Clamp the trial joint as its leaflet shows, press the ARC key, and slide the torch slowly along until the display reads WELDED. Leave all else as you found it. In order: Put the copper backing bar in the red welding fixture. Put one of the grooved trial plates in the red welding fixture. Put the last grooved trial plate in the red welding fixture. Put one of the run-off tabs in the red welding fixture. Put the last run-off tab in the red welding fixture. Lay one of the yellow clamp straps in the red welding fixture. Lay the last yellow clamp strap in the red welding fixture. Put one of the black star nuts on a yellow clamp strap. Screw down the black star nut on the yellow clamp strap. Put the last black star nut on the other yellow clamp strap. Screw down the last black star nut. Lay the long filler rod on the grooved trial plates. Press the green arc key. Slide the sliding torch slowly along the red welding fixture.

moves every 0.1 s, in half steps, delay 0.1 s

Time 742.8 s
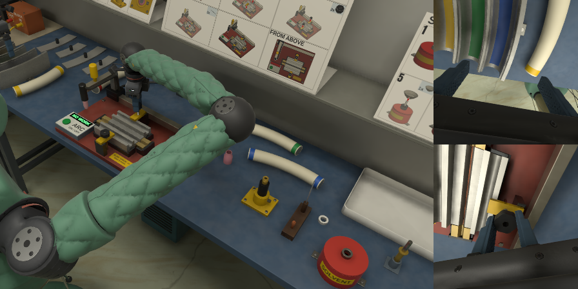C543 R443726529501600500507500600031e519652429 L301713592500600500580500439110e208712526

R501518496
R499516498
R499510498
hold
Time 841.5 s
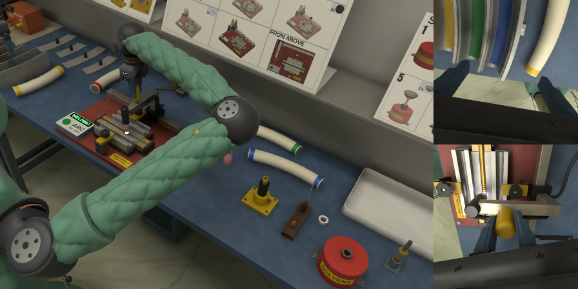C543 R444704521500600500533500594027e520645420 L301713592500600500579500439110e209712526

R505498495
R505498495
R505498495
hold
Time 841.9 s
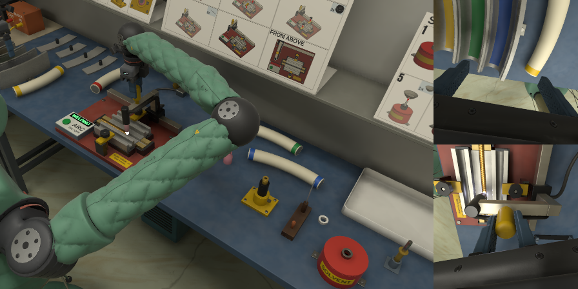C543 R444704521500600500533500594027e520645419 L301713592500600500580500439110e209712526

R505498495
hold
R505498495
hold
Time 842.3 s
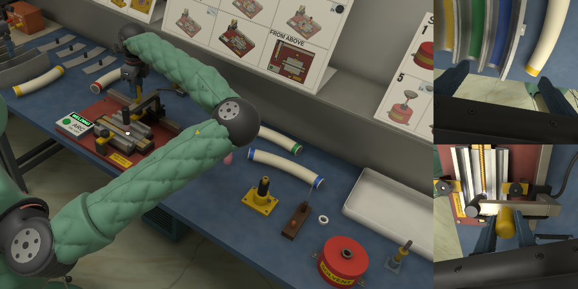C543 R445704521500600500533500594027e520646419 L301713592500600500580500439110e209712526

R503498495
R503498495
R505498495
hold
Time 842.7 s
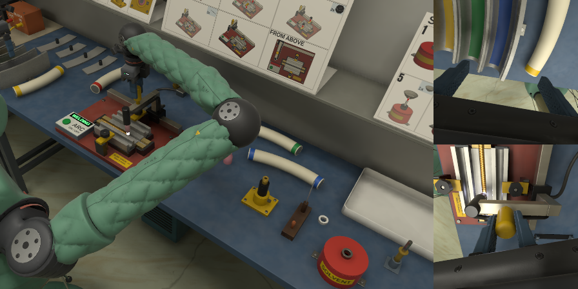C543 R445704521500600500533500594027e521646418 L301713592500600500579500439110e209712526

R505498495
hold
R503498495
R503498495
